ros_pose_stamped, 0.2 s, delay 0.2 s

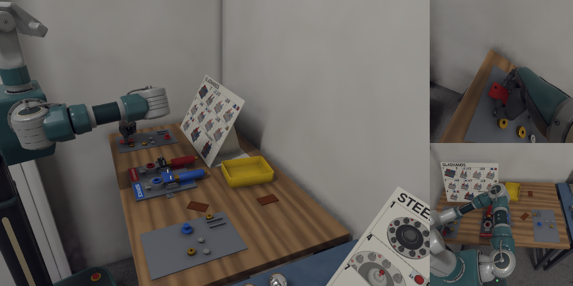R 406 197 885, 0 -1 -100, 30 95 -1, 20, tips 17 22 107, 17 70 108, 6 45 65, -10 42 58, -22 41 53. Base. Camera 51 -1087 1530, 49 74 -46, 83 -56 -1
pose: {position: {x: 0.4062, y: 0.1967, z: 0.8849}, orientation: {x: 0.154, y: 0.988, z: -0.004, w: 0.002}}
gripper: {position: 0.0204}
thumb: {thumb_x: 0.0169, thumb_y: 0.0216, thumb_z: 0.1072}
index: {index_x: 0.0171, index_y: 0.0695, index_z: 0.1078}
middle: {middle_x: 0.0063, middle_y: 0.0445, middle_z: 0.0652}
ring: {ring_x: -0.0103, ring_y: 0.0424, ring_z: 0.0579}
little: {little_x: -0.0219, little_y: 0.0412, little_z: 0.0525}
base: {forward: 0.0000, left: 0.0000, turn_left: 0.000}

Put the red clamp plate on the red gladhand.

pose: {position: {x: 0.4103, y: 0.1498, z: 0.9363}, orientation: {x: 0.327, y: 0.945, z: -0.002, w: 0.002}}
gripper: {position: 0.0052}
thumb: {thumb_x: 0.0169, thumb_y: 0.0336, thumb_z: 0.1032}
index: {index_x: 0.0189, index_y: 0.0579, index_z: 0.1037}
middle: {middle_x: 0.0063, middle_y: 0.0445, middle_z: 0.0632}
ring: {ring_x: -0.0104, ring_y: 0.0434, ring_z: 0.0559}
little: {little_x: -0.0219, little_y: 0.0422, little_z: 0.0515}
base: {forward: 0.0000, left: 0.0001, turn_left: 0.000}
